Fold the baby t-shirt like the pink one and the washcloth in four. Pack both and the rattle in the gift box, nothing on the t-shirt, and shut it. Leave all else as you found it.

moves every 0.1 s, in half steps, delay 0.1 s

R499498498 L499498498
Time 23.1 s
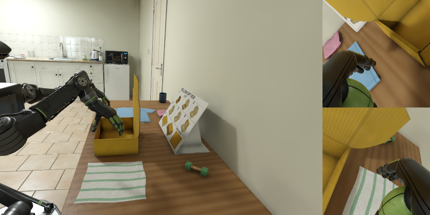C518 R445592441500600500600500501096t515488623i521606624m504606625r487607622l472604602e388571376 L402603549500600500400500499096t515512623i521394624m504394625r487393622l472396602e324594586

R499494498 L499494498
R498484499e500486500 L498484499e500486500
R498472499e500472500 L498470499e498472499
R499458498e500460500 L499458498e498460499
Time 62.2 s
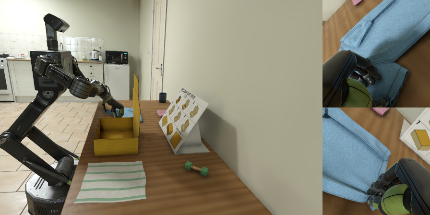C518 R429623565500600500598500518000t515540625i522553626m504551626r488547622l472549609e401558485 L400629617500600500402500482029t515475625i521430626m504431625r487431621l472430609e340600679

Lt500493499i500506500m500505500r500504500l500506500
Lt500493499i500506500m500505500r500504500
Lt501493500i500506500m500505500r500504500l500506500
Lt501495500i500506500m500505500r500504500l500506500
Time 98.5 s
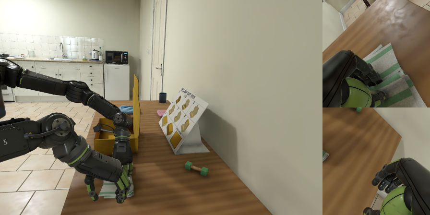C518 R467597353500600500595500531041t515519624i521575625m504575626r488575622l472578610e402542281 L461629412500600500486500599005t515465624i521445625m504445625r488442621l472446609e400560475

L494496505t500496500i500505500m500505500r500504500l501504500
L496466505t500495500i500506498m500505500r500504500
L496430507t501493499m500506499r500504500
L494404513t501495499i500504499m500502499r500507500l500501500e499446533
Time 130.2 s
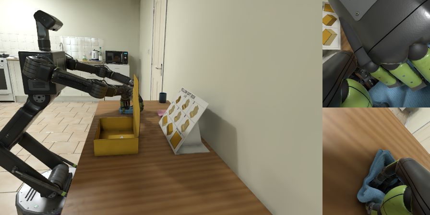C518 R431627610505600503473499596023t515531625i521568626m504570625r488560622l472562609e412565517 L456628616514599504473500596032t514485624i521439625m504439625r488442622l472438609e377558657

Rt500505500r500494500l500495500 Li500505500m500505500r500505500l500506500
Rt501506500r500494500l500495500 Li500505500m500505500r500505500l500506500
Rt501506500r500494499l500495500 Li500505500m500505500r500505500l500506500
Rt501506500r500493499l500495500 Li500505500m500505500r500505500l500506500
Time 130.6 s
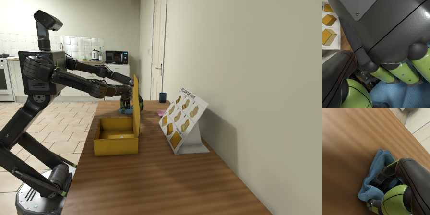C518 R431627609505600502473499596018t514536625i521568626m504570625r487555623l472555609e412565517 L456628616514599504473500596026t514485624i521444626m504444625r488448622l472445610e377558657

Rt500507499r500493499l500495500 Li500505500m500505500r500505500
Rt500508499r500494499l500496500 Li500506499m500505500
Rt501508499 Li500506499m500505500
Rt501505499i500497499r501498499l501500500 Lt501490500i500503499m500501499
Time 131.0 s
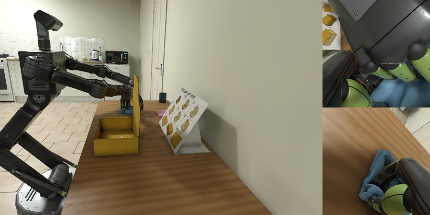C518 R431627609505600502473499596014t514540625i521568626m504570625r487551623l472550609e412565517 L456628616514599504473500596021t514485624i521449626m504450626r488453622l472450610e377558657

Rt502507497i500494498m500499500r501512499l501515500 Lt501484499i499504499m500501499l500501500
Rt502512495i500491498m500498500 Lt502479497i499507497m500503498
Rt502514494i500490498m500497500 Lt502480497i499508497
Lt502483497i499509497m500506499
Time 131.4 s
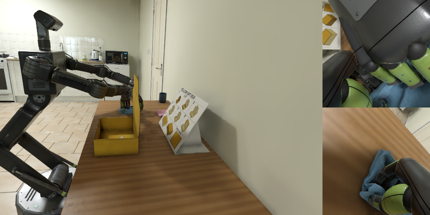C518 R431627609506600502473499596009t515544624i521567625m504569625r487560622l473562609e412565517 L456628616514599504473500596009t514476624i521453625m504452625r488453622l472451610e377558657

hold
R497500495 L496494499t502485497
R496470507 L494464505t503484497m501504498
R495438517 L492432514
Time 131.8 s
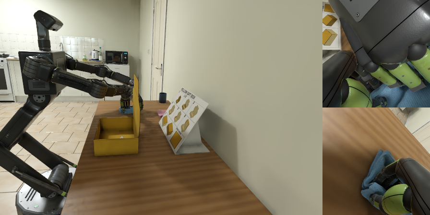C518 R431627609505600502473500596007t514546623i521566625m504569625r487563622l473565609e412565517 L455627616513599504473500596005t513474624i521455624m503453626r488453622l472451610e377558657

R491418524 L490416520t503484497
R488424521 L488426519
R490452512 L493454510
R498482501 Lt502484496
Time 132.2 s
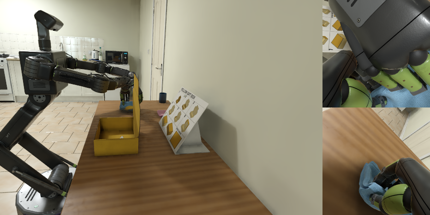C518 R429612615506600501473500596006t514546623i521565625m504569625r487563622l473565609e414558519 L454612620514599504473500596005t514473625i521454624m504453626r488453622l472451610e373551663

L499498498
hold
hold
R496492499 L498492499e502492499
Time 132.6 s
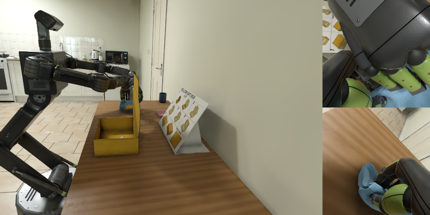C518 R430611614505600501473500596006t515546623i521565625m504569625r487563622l473565609e414557520 L454611620513599504473500596005t513473625i521454624m504453626r488453622l472451610e373551663

R494458498 L501462504e504478501
R494422498 L505430512e503466503
R494408498 L504414507
R494410498e508448502 L500414500
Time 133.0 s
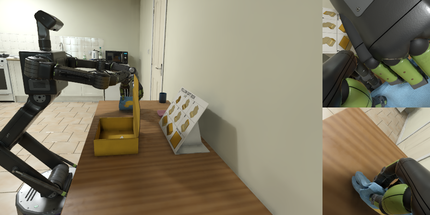C518 R429601615506600501473500596006t514546623i521565625m504569625r487563622l473565609e415552519 L455602622514599504473500596005t514473625i521454624m504453626r488453622l472451610e373546664

R493414496e506448500 L495416494
R490412491500502500500 L492416493500502500500
R483416487500504500500 L485416487500504500500
R475420485500504500500 L478416483500504500500e494462505
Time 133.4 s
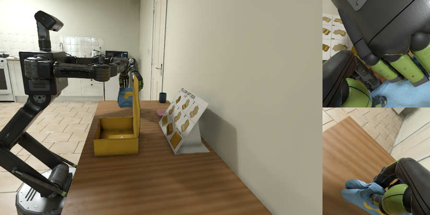C518 R427582614506600501474500596006t514546623i521565625m504569625r487563622l473565609e417542518 L454584622514599503474500596005t514473625i521454624m504453626r488453622l472451610e373539665

R463424483500506500500 L466418480500506500500e490458507
R457428483500508500500 L461424478500508500500
R456442485499506502500 L459440478
R468446489500504500500 L467446478500506500500
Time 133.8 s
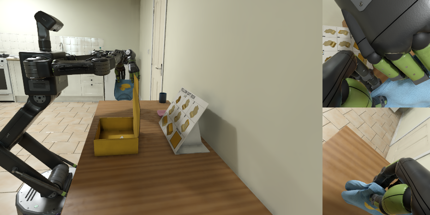C518 R420567611506600501478500598006t514546623i521565625m504569625r487564622l473565609e417533514 L447568618514599503478500598005t514473625i521454624m504453626r488453622l472451610e370531667

R482472491 L481472486
R495490496499502502500
hold
R499500498500500500500
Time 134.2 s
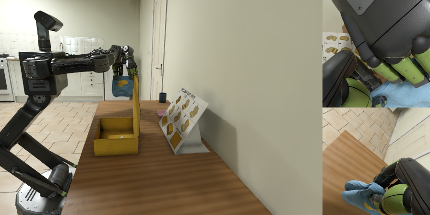C518 R417562610505600500480501598006t514546623i521565625m504569625r487564622l473565609e417529513 L444563616514599503480500598005t514473625i521454624m504453626r488453622l472451610e368528668

R497498497
hold
hold
R497498497
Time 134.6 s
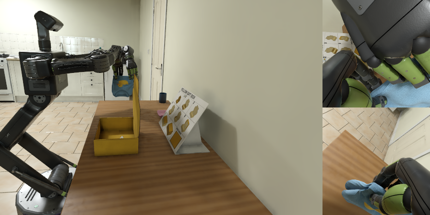C518 R417562610505600500480501598006t514546623i521565625m504569625r487564622l473565609e417529513 L443563616514599503480500598005t514473625i521454624m504453626r488453622l472451610e368528668

L499498498
R497496497
hold
hold
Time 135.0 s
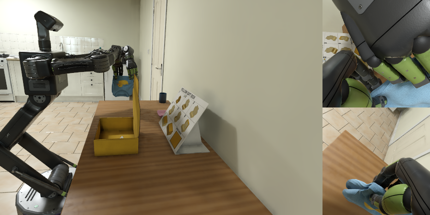C518 R417562610506600500480501598006t514546623i521565625m504569625r487564622l473565609e417528513 L444563616514599503480500598005t514473625i521454624m504453626r488453622l472451610e368528668

hold
hold
B499497500
B496490500
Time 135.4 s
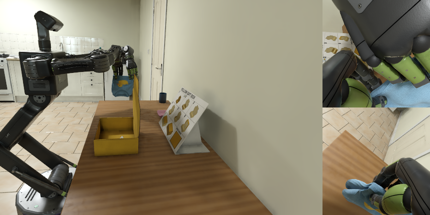C518 R417562610506600500480501598006t514546623i521565625m504569625r487564622l473565609e417528513 L443563615514599503480500598005t514473625i521454624m504453626r488453622l472451610e368528668

B492480500
L497494489 B488470500
B484461500
B481453500
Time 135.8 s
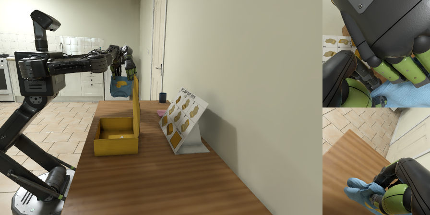C518 R415562600505600500480501598006t514546623i521565625m504569625r487564622l473565609e416528504 L442563606514599503480500598005t514473625i521454624m504453626r488453622l472451610e367528660

B479447501
B477442501
B476438500
B475437500
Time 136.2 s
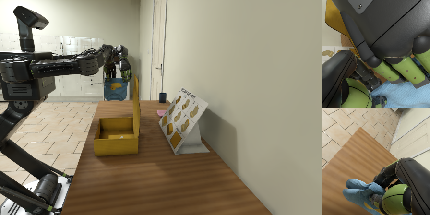C518 R410562575505600500480501598006t514546623i521565625m504569625r487564622l473565609e412528481 L437563581514599503480500598005t514473625i521454624m504453626r488453622l472451610e362528636

B475437501
B475438501
B476441500
B479446500
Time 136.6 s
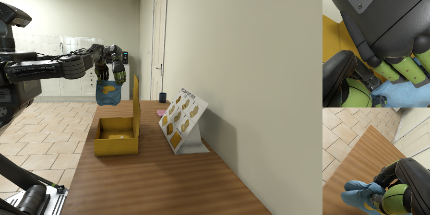C518 R405562547505600501480501598006t514546623i521565625m504569625r487564622l473565609e406528453 L432563552514599503480500598005t514473625i521454624m504453626r488453622l472451610e357528608

B482453500
B484460500
B487469500
B491478500
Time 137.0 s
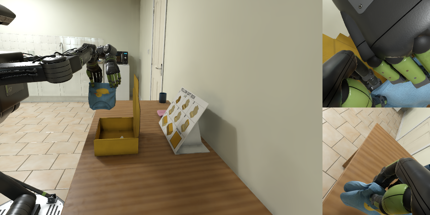C518 R401562526505600501480500598006t514546623i521565625m504569625r487564622l473565609e402528431 L428563531514599503480500598005t514473625i521454624m504453626r488453622l472451610e353528586

B496489500
hold
hold
hold
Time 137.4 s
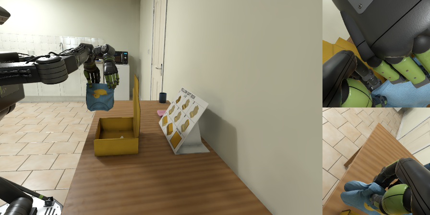C518 R400562521505600501480500598006t514546623i521565625m504569625r487564622l473565609e401529425 L427563527514599503480500598005t514473625i521454624m504453626r488453622l472451610e352528579

hold
hold
hold
hold
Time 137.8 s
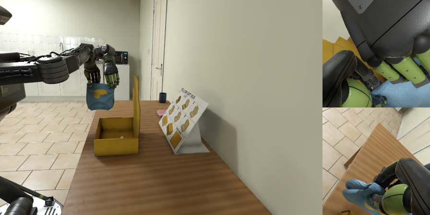C518 R400562522506600500480501598006t514546623i521565625m504569625r487564622l473565609e401528425 L427563527514599503480500598005t514473625i521454624m504453626r488453622l472451610e352528580

hold
hold
hold
hold
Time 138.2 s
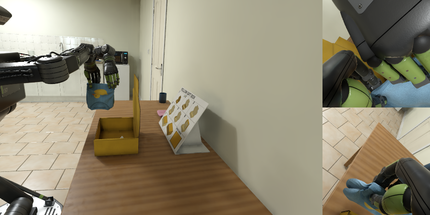C518 R400562522505600500480501598006t514546623i521565625m504569625r487564622l473565609e401528425 L427563528514599503480500598005t514473625i521454624m504453626r488453622l472451610e352528580

hold
hold
hold
hold
